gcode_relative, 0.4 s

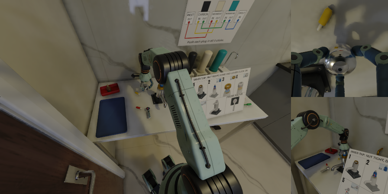R 587 -159 49, 1 0 -100, 49 -87 0, 49, tips 0 -31 145, 29 16 146, -29 18 146. Base. Camera 43 169 632, 57 -35 -74, -52 -85 0

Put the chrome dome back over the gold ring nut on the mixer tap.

G91 G1 X-3.8 Y-1.1 Z10.2 A0.2 B-0.7 C0.5 S34.5
